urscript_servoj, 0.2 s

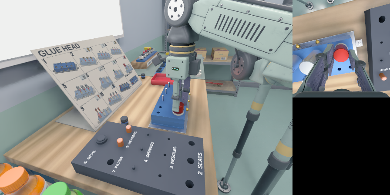R joints -108 97 61 130 -115 -106 165, 465 216 50, 0 0 -100, 23 97 0, 33. Torso joints 588. Base. Camera 434 593 277, 30 -82 -48, -95 -31 -6
servoj([-1.8774, 1.6986, 1.0679, 2.2663, -2.0075, -1.8587, 2.8879])
rq_move(185)
set_torso([0.588])
set_base([0.000, 0.000, 0.0000])

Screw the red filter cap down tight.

servoj([-1.8829, 1.7133, 1.0738, 2.2603, -2.0125, -1.8472, 2.8893])
rq_move(155)
